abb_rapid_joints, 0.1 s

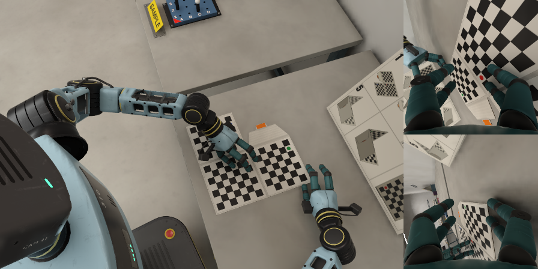R joints 34 20 -38 66 86 -46 116, 607 -45 43, 39 77 -50, -23 -45 -86, 57, tips 19 -37 131, 19 36 131, -19 37 131, -19 -37 131. L joints 9 42 -32 110 65 -51 -35, 455 92 41, 33 -65 -68, -30 61 -73, 57, tips 19 36 131, 19 -37 131, -19 -37 131, -19 36 131. Torso joints 767. Base. Camera 236 -164 938, 15 40 -91, 89 -44 -4
T_ROB_R: MoveAbsJ [34.2,20.0,-37.8,65.5,85.7,-46.0,116.2], vmax, fine, tool0;
T_ROB_R: g_MoveTo 57.0;
T_ROB_R: Set_thumb [18.6,-36.7,131.3];
T_ROB_R: Set_index [18.6,36.5,130.9];
T_ROB_R: Set_middle [-18.6,36.9,131.0];
T_ROB_R: Set_ring [-18.6,-37.2,131.0];
T_ROB_L: MoveAbsJ [9.3,41.8,-32.5,109.7,64.6,-50.9,-34.7], vmax, fine, tool0;
T_ROB_L: g_MoveTo 56.6;
T_ROB_L: Set_thumb [18.6,36.2,131.2];
T_ROB_L: Set_index [18.6,-36.5,131.2];
T_ROB_L: Set_middle [-18.6,-36.5,131.2];
T_ROB_L: Set_ring [-18.6,36.5,131.1];
Set_torso [767.1];
Set_base [0.0,0.0,0.0];

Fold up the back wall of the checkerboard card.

T_ROB_R: MoveAbsJ [35.1,20.8,-38.7,69.1,83.5,-46.4,120.5], vmax, fine, tool0;
T_ROB_R: g_MoveTo 58.6;
T_ROB_R: Set_thumb [18.6,-36.9,131.3];
T_ROB_R: Set_index [18.6,37.9,130.9];
T_ROB_R: Set_middle [-18.6,37.1,130.9];
T_ROB_R: Set_ring [-18.6,-37.3,131.0];
T_ROB_L: MoveAbsJ [8.6,41.5,-33.0,108.0,64.9,-49.9,-36.4], vmax, fine, tool0;
T_ROB_L: g_MoveTo 88.6;
T_ROB_L: Set_thumb [18.5,68.0,126.1];
T_ROB_L: Set_index [18.6,-36.9,131.3];
T_ROB_L: Set_middle [-18.6,-36.9,131.3];
T_ROB_L: Set_ring [-18.6,67.1,127.0];
Set_torso [765.7];
Set_base [-0.1,-0.1,0.0];
